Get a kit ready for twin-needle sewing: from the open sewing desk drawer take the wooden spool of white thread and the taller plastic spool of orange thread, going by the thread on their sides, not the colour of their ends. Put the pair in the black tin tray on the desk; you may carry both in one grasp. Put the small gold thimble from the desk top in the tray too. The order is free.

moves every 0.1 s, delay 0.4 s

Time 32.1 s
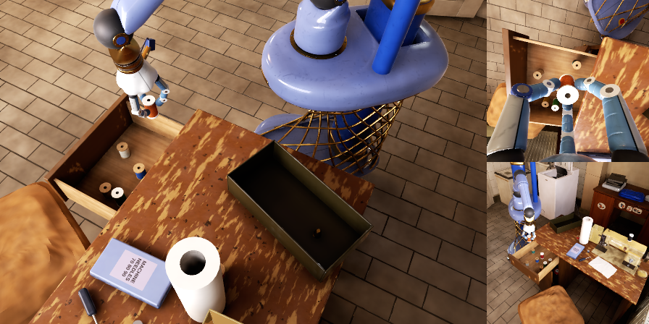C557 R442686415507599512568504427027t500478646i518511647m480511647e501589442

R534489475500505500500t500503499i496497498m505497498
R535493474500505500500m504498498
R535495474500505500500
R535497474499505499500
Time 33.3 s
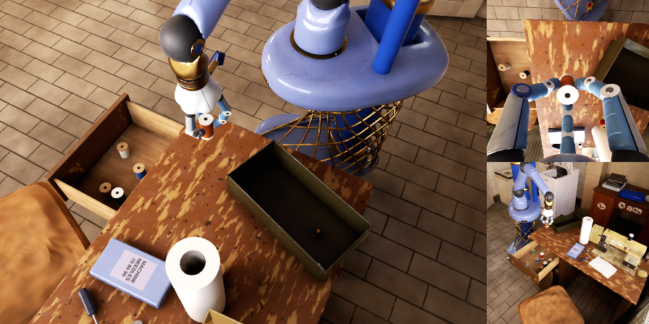C557 R481671385508599510553504415028t500478646i518510646m480511646e522577437

R536500475500504500500e514502488
R536501475499505500500e514502488
R536502475499505500500e513504488
R534504476499505500500
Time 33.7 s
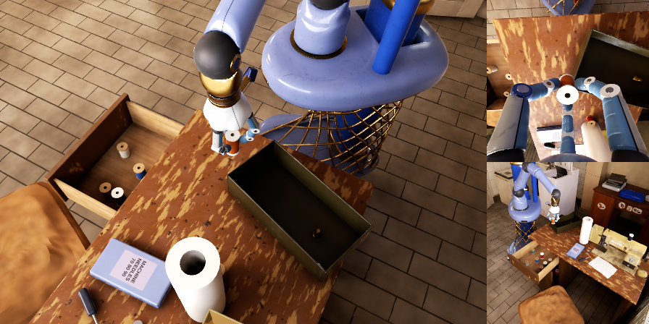C557 R495671374508599509546504411028t500478646i518510646m480511646e527577434

R534506477499505500500
R533509478
R531513480499502499500
R526520484
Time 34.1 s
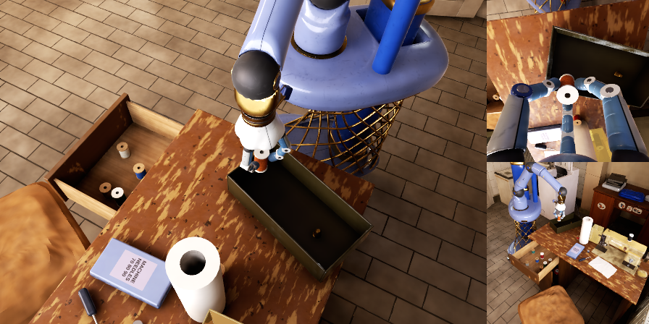C557 R510672363508599508540504409028t500478646i518510646m480511646e533578428

R520524488
R513527492500500500500
R509527495
R505525498
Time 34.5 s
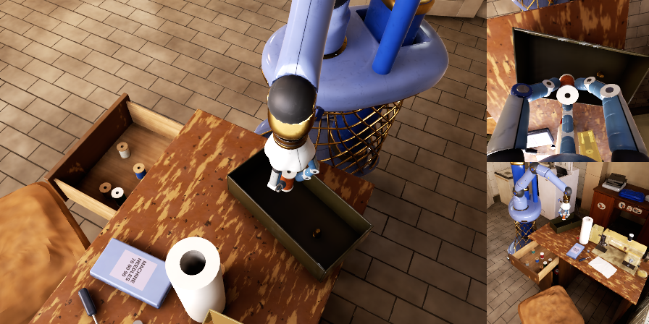C557 R523677354508599507536503407028t500478646i518510646m480511646e537582423

R503522499
R501518500
R501514500
R500510501
